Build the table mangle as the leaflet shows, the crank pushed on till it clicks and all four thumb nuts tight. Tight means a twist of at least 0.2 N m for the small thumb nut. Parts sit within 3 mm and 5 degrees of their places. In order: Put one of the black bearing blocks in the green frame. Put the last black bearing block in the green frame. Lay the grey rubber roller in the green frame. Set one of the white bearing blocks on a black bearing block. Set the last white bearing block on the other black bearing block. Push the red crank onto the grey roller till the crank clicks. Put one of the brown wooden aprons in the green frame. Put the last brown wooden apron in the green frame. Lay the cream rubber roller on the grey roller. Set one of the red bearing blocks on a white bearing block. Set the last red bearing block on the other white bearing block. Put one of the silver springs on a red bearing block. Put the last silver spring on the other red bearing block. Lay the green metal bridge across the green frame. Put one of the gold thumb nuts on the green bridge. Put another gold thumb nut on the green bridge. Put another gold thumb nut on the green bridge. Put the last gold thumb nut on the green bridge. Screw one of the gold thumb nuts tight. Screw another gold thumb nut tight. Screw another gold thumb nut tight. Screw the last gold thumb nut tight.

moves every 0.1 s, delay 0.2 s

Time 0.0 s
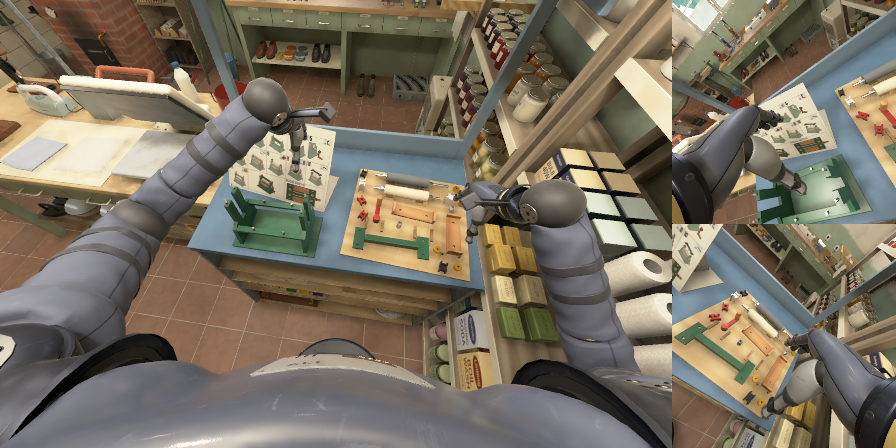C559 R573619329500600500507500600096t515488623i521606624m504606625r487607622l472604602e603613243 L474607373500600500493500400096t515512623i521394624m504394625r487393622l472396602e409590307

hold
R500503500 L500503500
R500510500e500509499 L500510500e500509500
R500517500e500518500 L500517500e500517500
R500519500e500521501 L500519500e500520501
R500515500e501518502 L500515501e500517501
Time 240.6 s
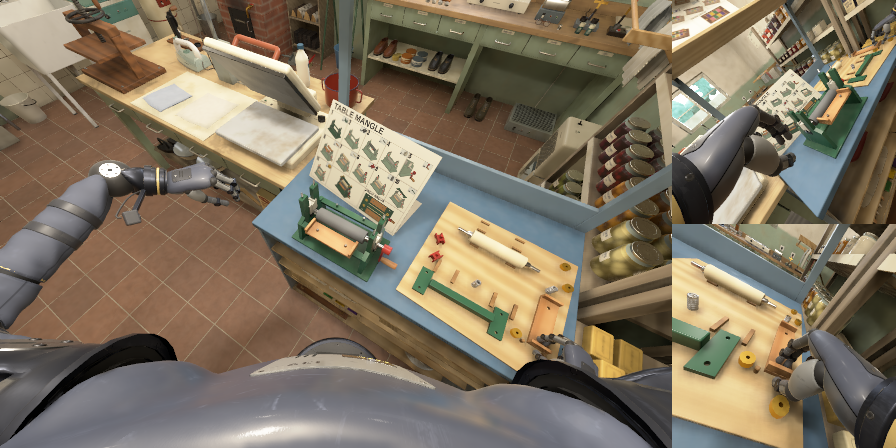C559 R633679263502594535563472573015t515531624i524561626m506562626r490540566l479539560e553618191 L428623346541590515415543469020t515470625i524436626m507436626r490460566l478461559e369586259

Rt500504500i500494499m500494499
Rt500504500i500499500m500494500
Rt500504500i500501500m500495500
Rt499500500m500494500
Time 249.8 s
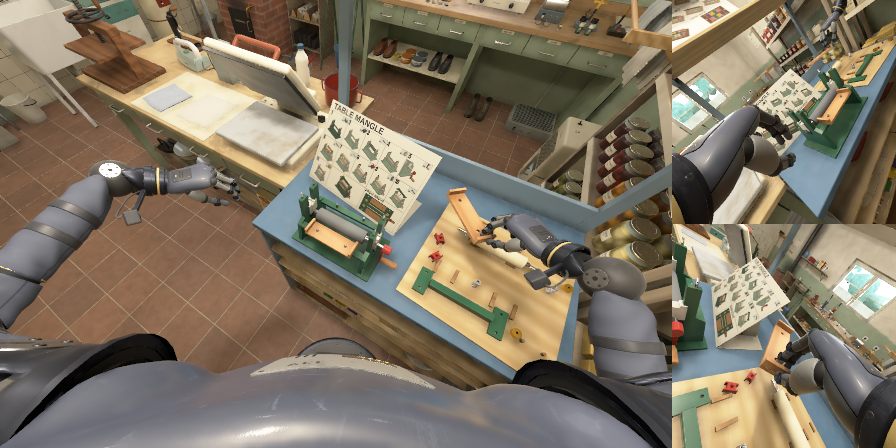C559 R587628323486594531478466591003t515538624i524557626m506557625r490542556l478541551e601612212 L428623347541590515415543469020t515470625i524436626m507436626r490460566l478461559e369587259

R457493529501484500500e505504547
R456494529501483500500e501504548
R455496528501483501500m499490495r500501500e495504549
R454498527500482501500e490503549
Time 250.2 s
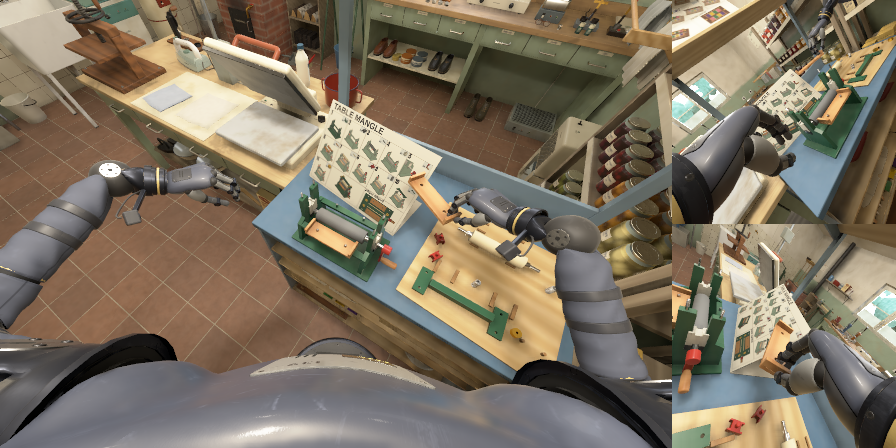C559 R570625335480594528459466585003t515538624i524557626m506557625r490542556l478541551e603613228 L428623347541590515415543469020t515470625i524436626m507436626r490460566l478461559e369586259

R454500527501482500500e485503549
R453501527501482500500
R452502526501481501500
R454505523501482501500
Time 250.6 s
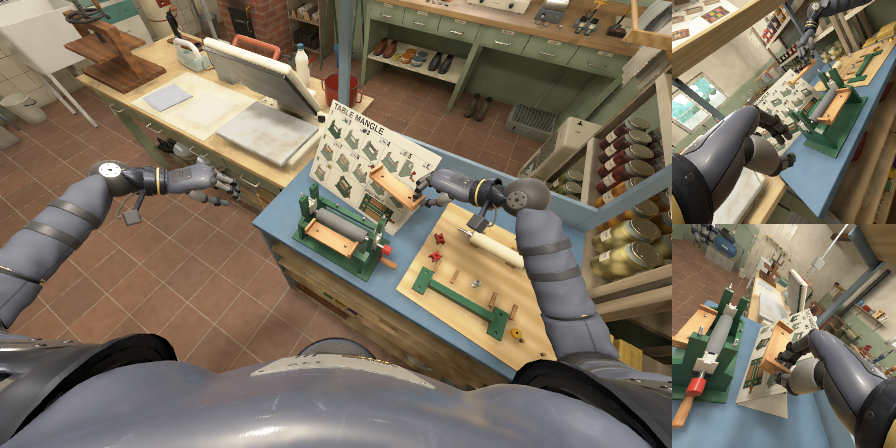C559 R548625348474594521435467568003t515538624i524557626m506557625r490543556l478541551e598615255 L428623347541590515415543469020t515470625i524436626m507436626r490460566l478461559e369586259

R465521511501488501500
R477538499501494501500
R487544491
R493540489
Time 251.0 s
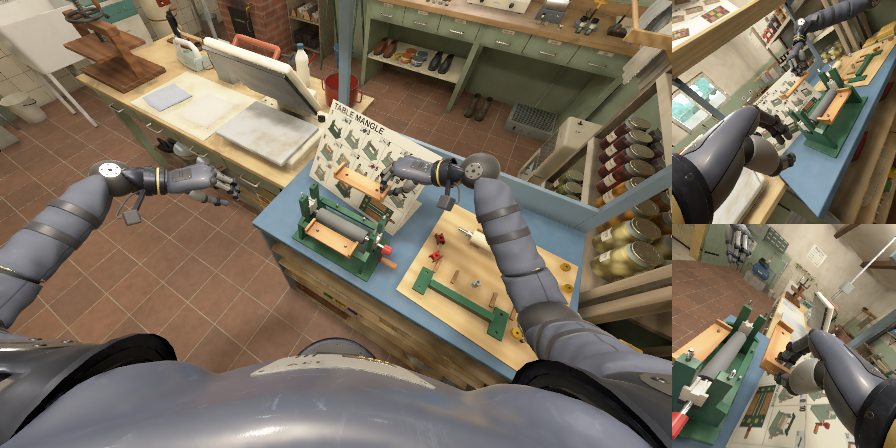C559 R531631355469594515422466552003t515538624i524557626m506557625r490543556l478541551e589616265 L428623346541590515415543469020t515470625i524436626m507436626r490460566l478461559e369586258

R495531490500500500500
R496520494
R498510497
R499503499t502517494
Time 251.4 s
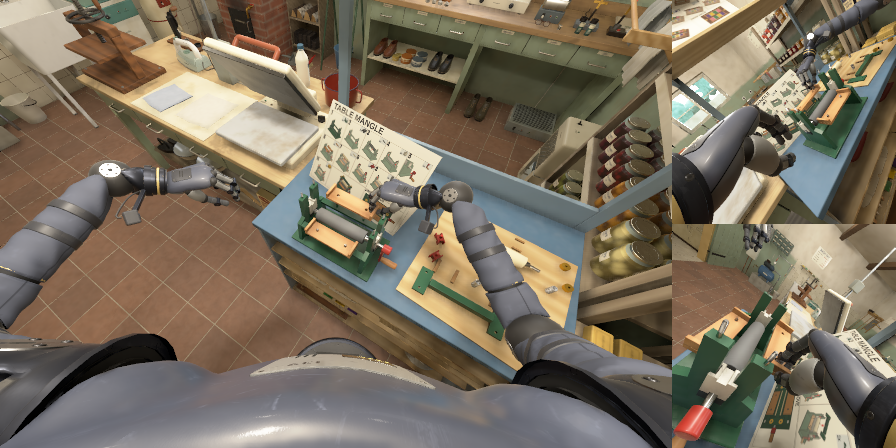C559 R527647352469594515421466551003t515538624i524557626m506557625r490543556l478541551e586620260 L428623347541590515415543469020t515470625i524436626m507436626r490460566l478461559e369586259

hold
hold
R500503500500500498500
R500507501499499497500
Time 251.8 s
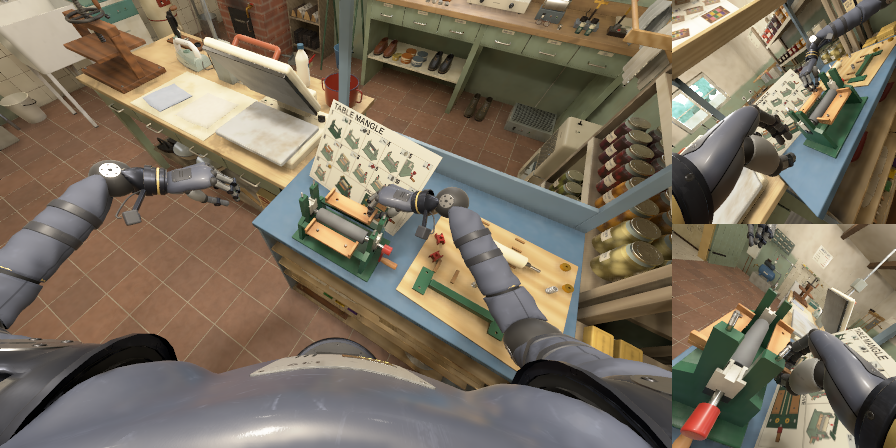C559 R526649351469594515421466551003t515538624i524557626m506556625r490543556l478541551e586620260 L428623347541590515415543469020t515470625i524436626m507436626r490460566l478461559e369586259

R499505501499499498500
hold
hold
hold
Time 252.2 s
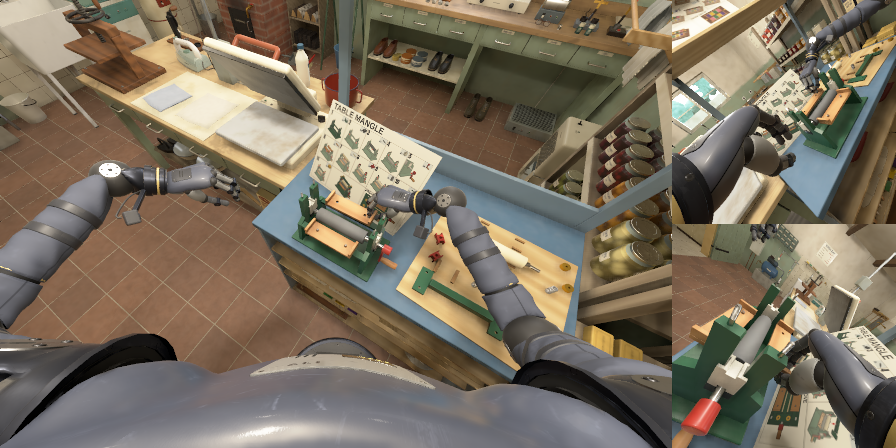C559 R526651351472595513420469551003t515538624i524557626m506556625r490543556l478541551e586620261 L428623346541590515415543469020t515470625i524436626m507436626r490460566l478461559e369586259

hold
R500503499499501500500
R500505499
R500506500
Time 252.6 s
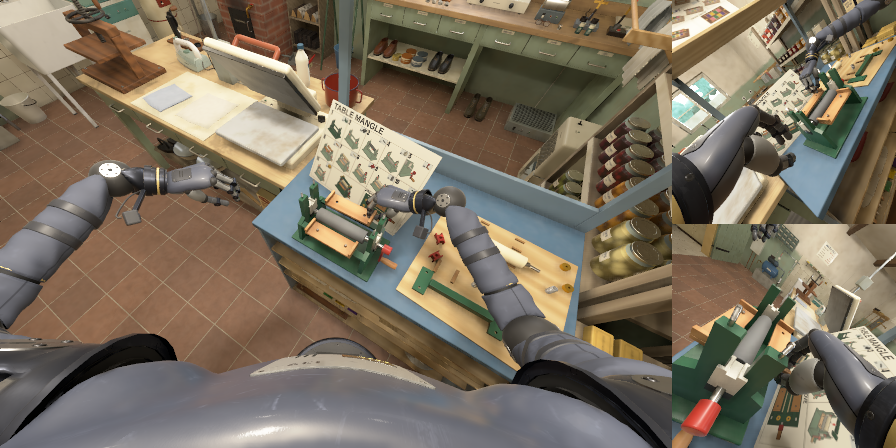C559 R526651351472595513420469551003t515538624i524556626m506556625r490543556l478541551e585620261 L428623347541590515415543469020t515470625i524436626m507436626r490460566l478461559e369586259

R500506500
hold
hold
hold
